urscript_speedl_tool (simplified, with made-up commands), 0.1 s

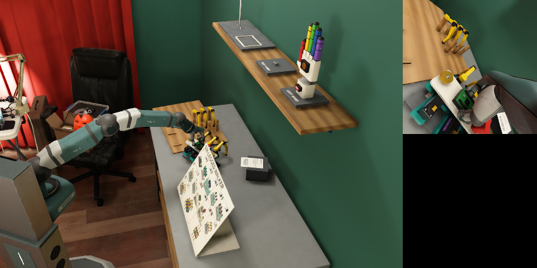R -8 1147 1514, 15 98 -12, 70 -2 71, 22, tips 15 22 124, 15 72 125, 6 45 62. Base. Camera 1258, 0 58 81, 100 0 0

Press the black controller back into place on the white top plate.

speedl(in_tool([0.000, 0.000, 0.000, 0.00, 0.00, 0.00]), a=5)
rq_move(199)
set_thumb([0.000, -0.041, 0.001])
set_index([0.000, 0.042, 0.001])
set_middle([0.000, 0.000, 0.000])
set_base([0.000, 0.000, 0.00])
